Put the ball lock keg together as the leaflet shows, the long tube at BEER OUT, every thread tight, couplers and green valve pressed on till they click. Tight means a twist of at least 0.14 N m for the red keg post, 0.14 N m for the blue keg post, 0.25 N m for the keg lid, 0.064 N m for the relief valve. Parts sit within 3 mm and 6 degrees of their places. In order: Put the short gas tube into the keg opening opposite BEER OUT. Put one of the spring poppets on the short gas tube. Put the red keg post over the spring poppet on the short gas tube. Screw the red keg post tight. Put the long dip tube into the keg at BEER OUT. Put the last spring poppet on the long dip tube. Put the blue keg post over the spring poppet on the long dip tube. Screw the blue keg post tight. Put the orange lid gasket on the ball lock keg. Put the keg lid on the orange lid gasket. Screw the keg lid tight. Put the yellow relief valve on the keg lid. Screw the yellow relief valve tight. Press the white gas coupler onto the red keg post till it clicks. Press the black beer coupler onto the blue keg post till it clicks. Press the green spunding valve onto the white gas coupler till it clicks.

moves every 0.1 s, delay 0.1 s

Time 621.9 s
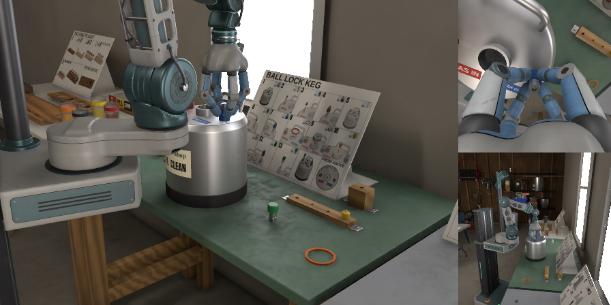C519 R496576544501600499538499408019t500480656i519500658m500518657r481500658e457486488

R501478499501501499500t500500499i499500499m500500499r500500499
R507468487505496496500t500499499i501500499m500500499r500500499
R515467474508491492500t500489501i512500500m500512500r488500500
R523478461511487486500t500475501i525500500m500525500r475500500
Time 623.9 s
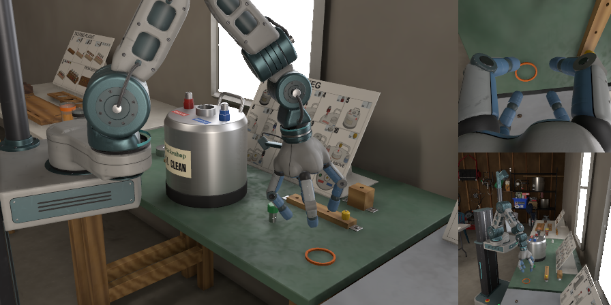C519 R542615482517599504599483500072t500454658i546500657m500546657r454500657e482494471

R512528488497493513500
R506517492499496506500
R503509496
R502503499
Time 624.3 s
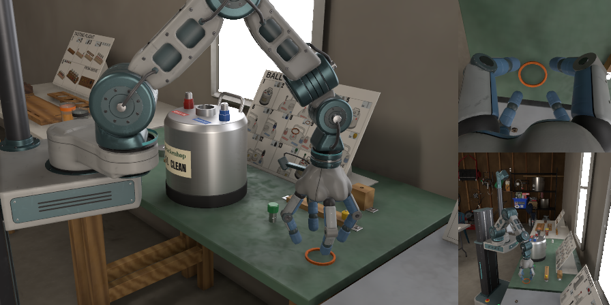C519 R546625477499600501600501510072t500454658i546500657m500546657r454500657e500505472

hold
R500500500
hold
R500501500
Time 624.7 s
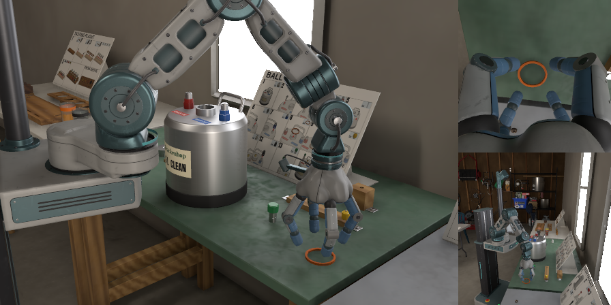C519 R546626477500600500600500510072t500454658i546500657m500546657r454500657e500505472

R500504498
R501508496
R501512495
R501514496t500506500i496500500m500495500r505500500
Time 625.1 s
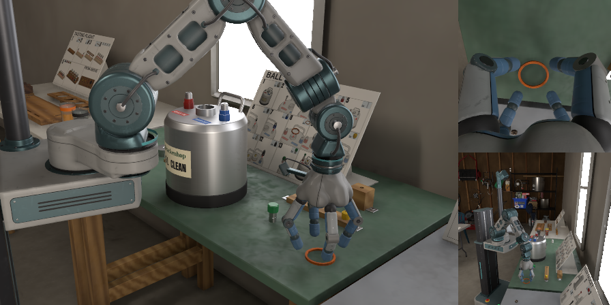C519 R547628476500600500600500510072t500454658i546500657m500546657r454500657e501506472

R500512498
R500508499t500506500i496500500
R500504499t500506499i496500500m500496500r504500500
Rt500506500i496500500m500496500r504500500
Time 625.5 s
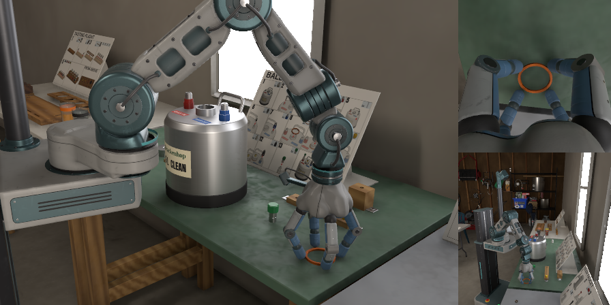C519 R547633475500600500600500510062t500461658i542500657m500541657r459500657e504509471

Ri496500500m500496500r504500500
Rt500504500i496500500m500496500r504500500
Rt500499500i496500500m500501500r504500500
Rt500499500i501500500m500501500r504500500
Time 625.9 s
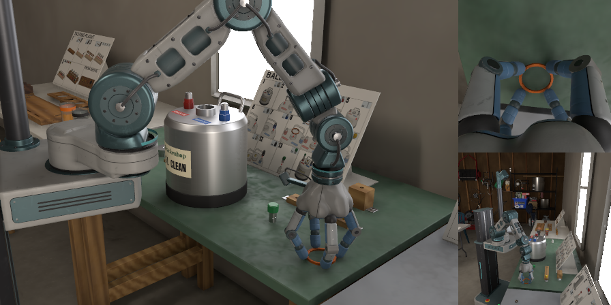C519 R547633475500600500600500510054t500465658i538500657m500538657r463500657e504509471

Ri501500500r504500500
Rt500501500i499500500m500499500r500500501
Rt500506498i491500498m500492498r506500498
Ri490500498r506500498
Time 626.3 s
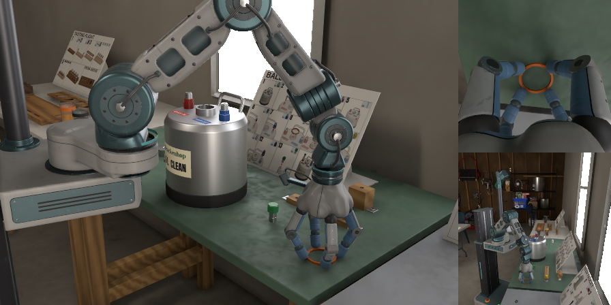C519 R547633475500600500600500510055t500465658i539500657m500539657r465500657e504509471

Rm500492498r507500497
hold
Rt500503500i493500498m500494499r506500499
Rt500504500i493500498m500494499r506500499
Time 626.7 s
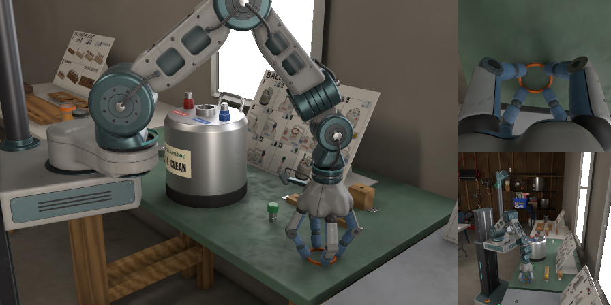C519 R547632475500600500600500510046t500469656i534500657m500533656r470500655e504509471

R499501500t500504499i492500498m500493498r506500499
R497493502500499499500t500505498i493500498m500494498r507500498
R493483505500497497500t500505498i491500497m500492497r508500497
R485470511500494489500t500505498i490500496m500491497r509500496
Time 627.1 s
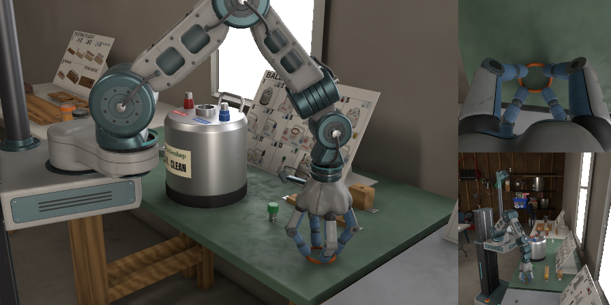C519 R546630476501600500599499511042t500471656i531500656m500532656r471500656e503508472

R478463517501491482500t500506498i489500496m500490496r511500496
R473459520502488479500t500507497i488500495m500489495r512500495
R472459522502486480500i487500495m500487495r513500495
R472461524501485487500t500508497i486500494e438479490
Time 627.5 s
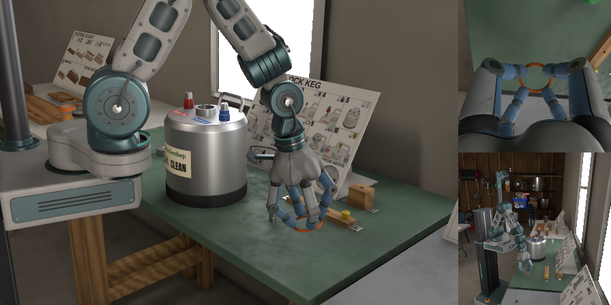C519 R537614483527596504593473525042t500471656i531500656m500532656r471500656e483494471

R472462525499484496500e445487487
R472462525497483500500e452489488
R473462527497482501500
R473463529497481502500
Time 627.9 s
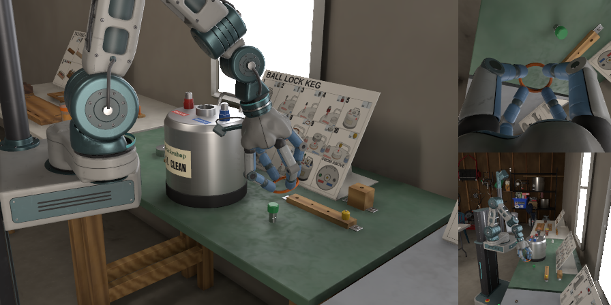C519 R525597494533594510582466547042t500471656i531500656m500532656r471500656e458487467

R473464529497481502500
R473465530497481501500
R473466532497480501500
R472468533498479501500
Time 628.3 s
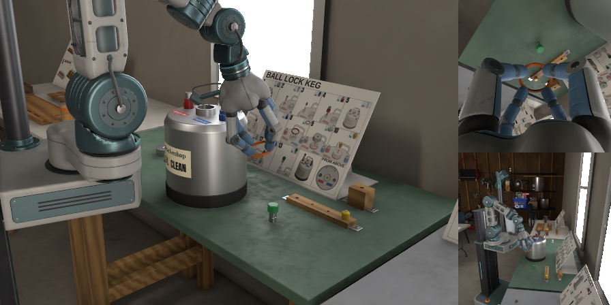C519 R513582506530594515565469569042t500471656i531500656m500532656r471500656e444485460

R472470534498480502500
R472471536498481502500
R473473539499481501500
R473476541500481501500
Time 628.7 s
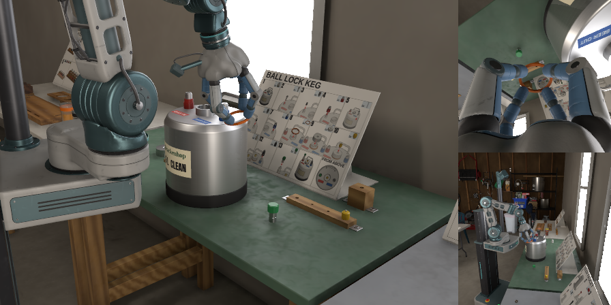C519 R501569521524595520543471586042t500471656i531500656m500532656r471500656e441486454

R473480543499482502500
R474487546496483504500
R476494548493484507500
R481504548487486510500
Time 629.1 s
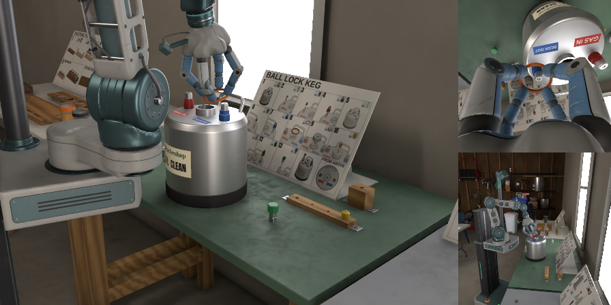C519 R489562539515596522520476595042t500471656i531500656m500532656r471500656e449486458

R486512545483489510500
R492518536486492508500
R497518524491494505500
R499512512
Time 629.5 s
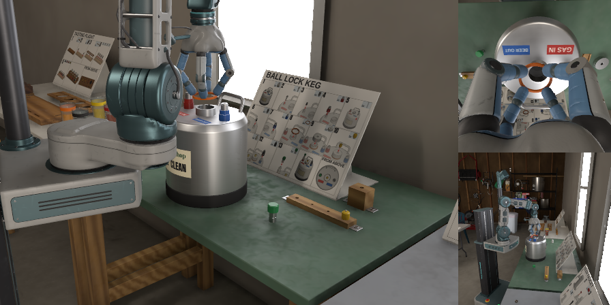C519 R483568556501600502507498600042t500471656i531500656m500532656r471500656e462485484

R500507506499499500500
R500503502
hold
R501500500501500500500
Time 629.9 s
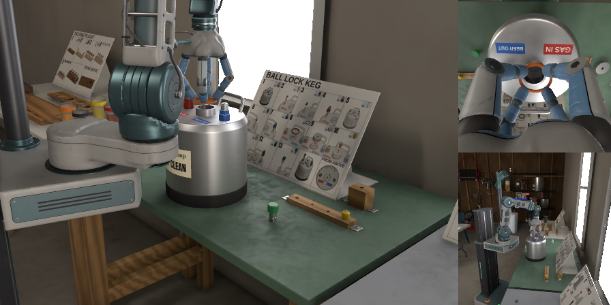C519 R483570558500600500505500600042t500471656i531500656m500532656r471500656e464486491

hold
R500500500
hold
R500502499
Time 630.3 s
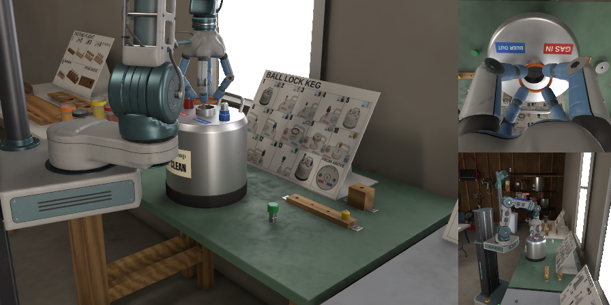C519 R483570558500600500505500600041t500471656i531500656m500532656r471500656e464486491

R501504499
R501505499
R501505499
R501505499
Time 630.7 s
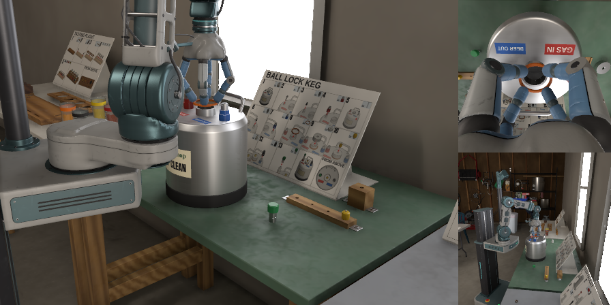C519 R484572558500600500505500600041t500471656i531500656m500532656r471500656e464486491

R501505499
R500505500
R500505500t500507497i487500495
R500505500t500502499i493500497m500493497r507500497
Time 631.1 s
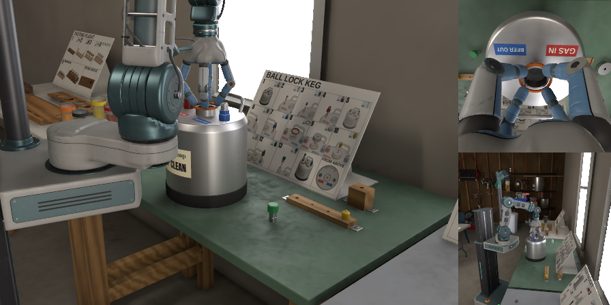C519 R484574557500600500505500600041t500471656i531500656m500532656r471500656e464486491

R500505500t500492501i504500500m500504500r494500500
Rt500485502i513500502m500512502r486500502
Rt500484502i515500502m500514502r484500502
Rt500490501i511500502
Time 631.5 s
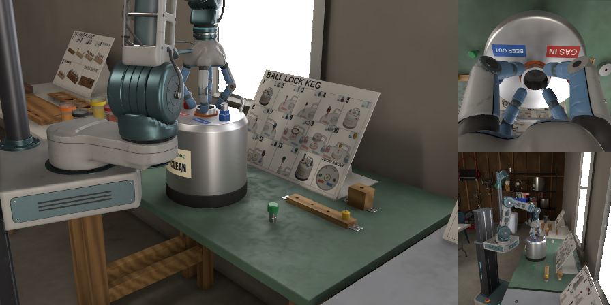C519 R484576557500600500505500600057t500461657i537500657m500537657r464500657e464486492

Rt500497500m500505500r495500500
R500498500i501500500
R500490501500499500500
R498481504501498500500t500497500i503500500m500503500r497500500
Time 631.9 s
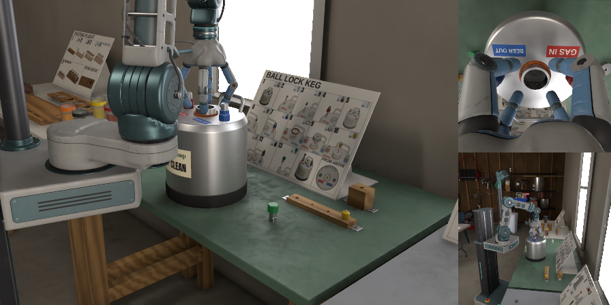C519 R484575557500600500505500600070t500456657i544500658m500545657r456500657e464486492

R492473513506495498500
R486469524513492496500
R481471533519488495500
R479478539520486495500
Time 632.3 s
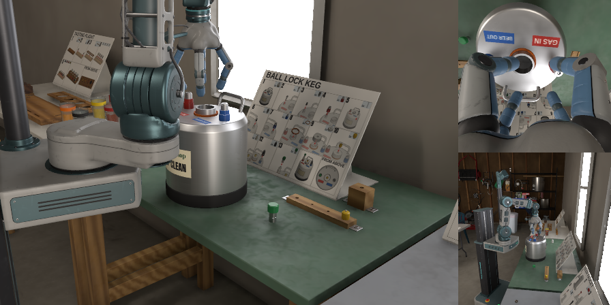C519 R480563565503599514496486599075t500453657i547500658m500547657r453500657e463485488

R478487543515485496500
R477496546509483497500
R477506547504482497500
R478514545502481497500
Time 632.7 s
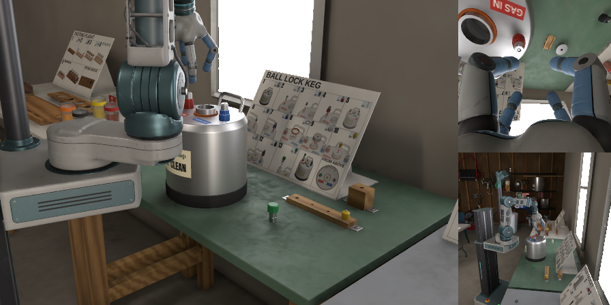C519 R470559584503595532472470591076t500453657i547500658m500547657r453500657e463485490

R479522542502481496500e499509540
R481529539502481495500
R482534535502480494500
R484537534502480494500
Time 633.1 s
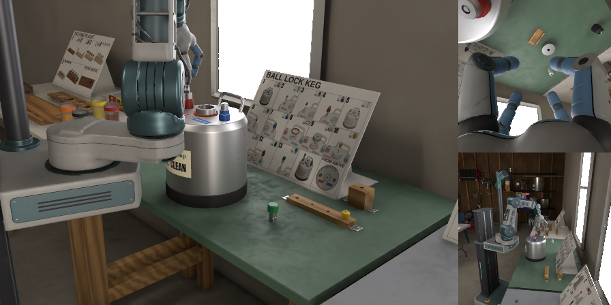C519 R461569601499594534445471579076t500453657i547500658m500547657r453500657e463489508

R486541531502481494500
R487543528502481494500
R488545526502482495500
R489546524501483495500
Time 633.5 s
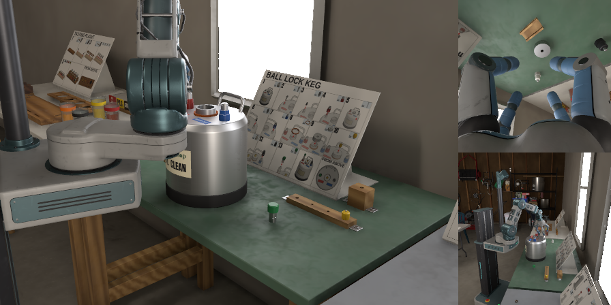C519 R454586615497594535423475559076t500453657i547500658m500547657r453500657e462494524

R491547522495484494500
R491547521488485494500
R492546520481487495500
R493543517478489496500e491538562
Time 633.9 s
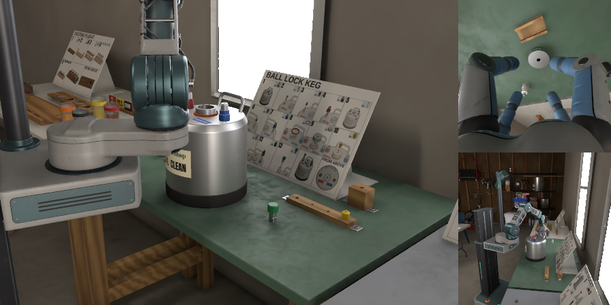C519 R450604623497596527411485543076t500453657i547500658m500547657r453500657e459504544

R495535513482492497500e492535548
R496526508489495498500
R498516504
R499509502
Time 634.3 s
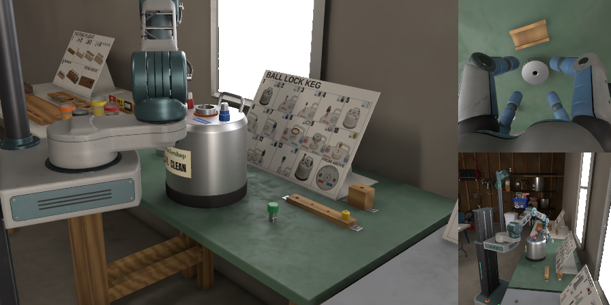C519 R448620628500600500405500532076t500453657i547500658m500547657r453500657e456518565

R500503501500500500500
hold
hold
R500505501
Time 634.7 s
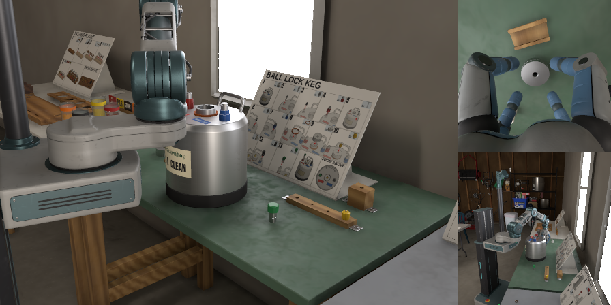C519 R447621629500600499405500532076t500453657i547500658m500547657r453500657e455520567

R499511502
R498517504
R498518503t500505500i495500500m500495500r505500500
R499515501
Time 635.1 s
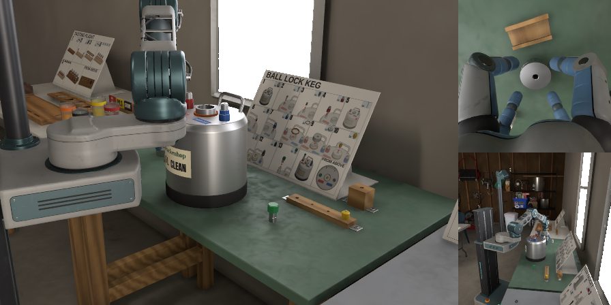C519 R447627630500600499405500532076t500453657i547500658m500547657r453500657e455522569

R500510500t500505500i494500500r505500500
R500505500t500505500i494500500m500495500r505500500
R500502500t500505500i494500500m500496500r505500500
Rt500505500i494500500m500496500r505500500
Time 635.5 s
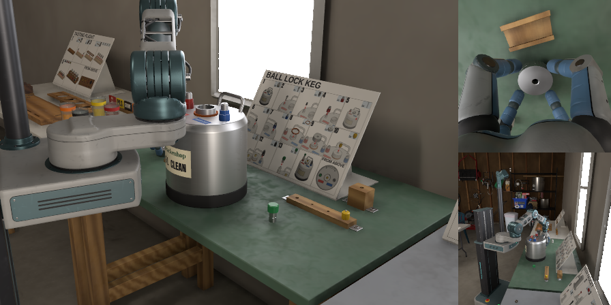C519 R447631630500600499405500532063t500460657i540500658m500541657r459500657e454525571

Rt500505500i500500499m500496500r505500500
Rt500499500m500496500r505500500
Ri502500500m500496500r499500500
Rt500503499i494500499m500497499r504500499
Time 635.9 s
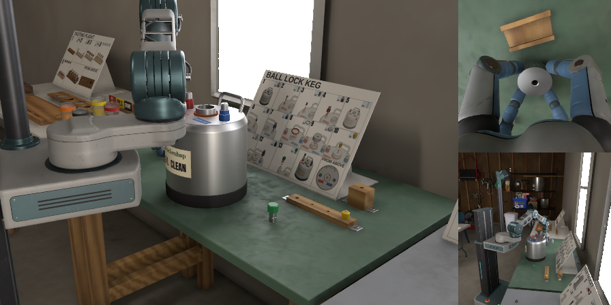C519 R447631630500600500405500532057t500462658i539500657m500538657r463500658e454525571

Rt500510498i486500497m500490497r511500497
Rt500514496i480500494m500483494r519500494
Rt500513496i481500494m500482494r519500493
R500498500501499500500
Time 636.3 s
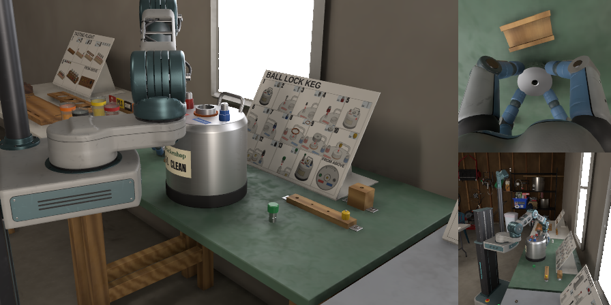C519 R447631630500600500405500532053t500464657i537500657m500536657r465500657e454525571

R502489499502498500500
R504477496504497500500i481500493
R508464491513493500500
R511455485521489501500
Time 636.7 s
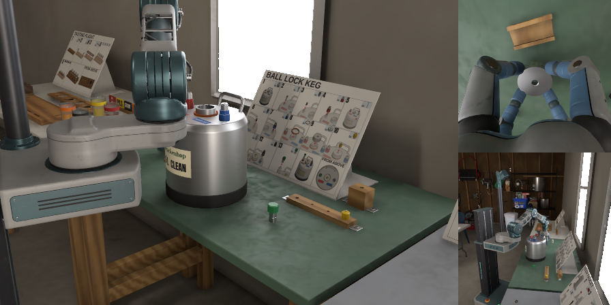C519 R448624629500600505404498529053t500464657i537500657m500536657r465500657e455521568

R514450480523486499500
R515450479521485497500
R516451478512483495500e509472443
R517452476504482493500e508476455
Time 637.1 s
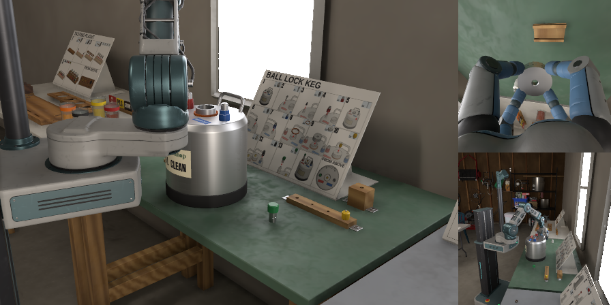C519 R454603622498593536400495506053t500464657i536500657m500536657r465500657e460504542

R517453474499482492500e506479461
R518455473498481491500e505481463
R518457470498480490500e504481462
R519459467498480490500
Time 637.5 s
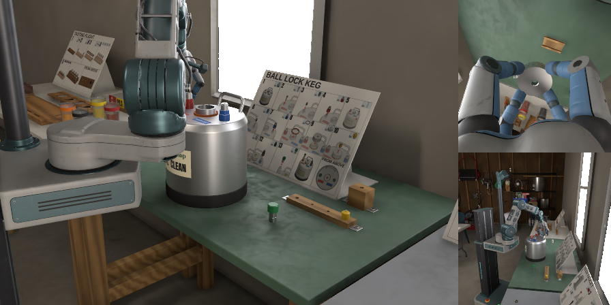C519 R462583610499593537403508479053t500464657i536500657m500536657r465500657e463495523

R520462465497480491500
R520465462497481491500
R520469458497481491500
R520472456496482491500i481501493r518501493
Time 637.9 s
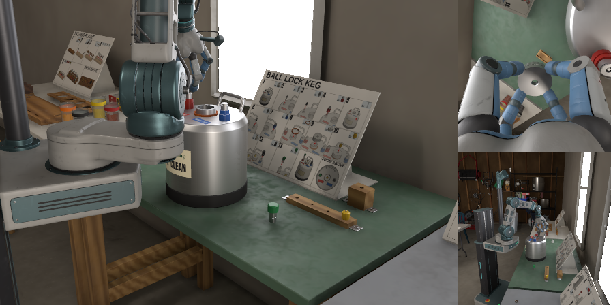C519 R470568595502594535415520451053t500464657i536500657m500536657r465500657e464488505

R520477454493483492500i481501493r518501493
R520483452488484494500i481501493r518501493
R519489453481485498500i481502493m499483494r518502493
R517494456476487501500i481502493m499483494r518502493
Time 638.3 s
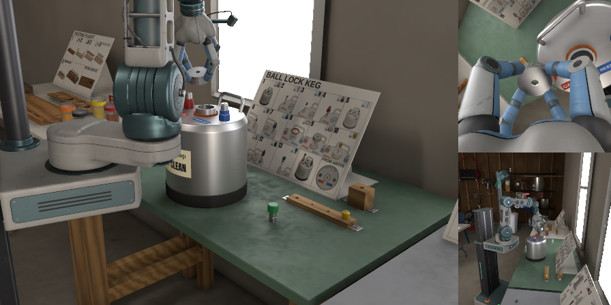C519 R478559575504597525432521429053t500464657i536500657m500536657r465500657e463486489

R514499464480490502500i481502493m499483494r518502493
R510502472486494502500i481502493m499483494r518502493
R506503481492497501500i481502493m499483494r518502493
R503503490i481502493m499483494r518502493
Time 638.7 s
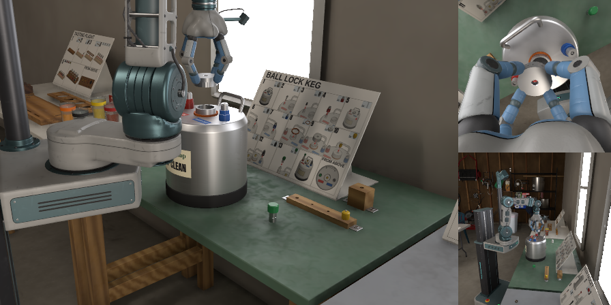C519 R484559560500600502442501418053t500464657i536500657m500536657r465500657e464486490

R501501496499499500500i481502493m499483494r518502493
Ri481502493m499483494r518502493
Ri481502493m499483494r518502493
R500500501i481502493m499483494r518502493
